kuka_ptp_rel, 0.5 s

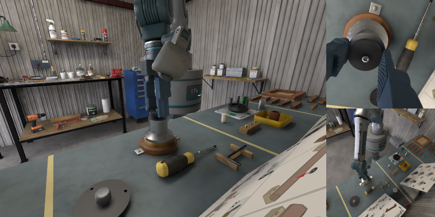R joints 53 47 92 7 37 36, 420 -480 974, 9 -1 -100, 99 -7 9, 45. Torso joints 305. Base. Camera 709 -718 1103, -73 61 -30, 65 76 -1

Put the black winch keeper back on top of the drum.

PTP_REL {A1 0.05, A2 0.81, A3 -0.28, A4 0.09, A5 -0.53, A6 -0.16}
GRIP(35.7)
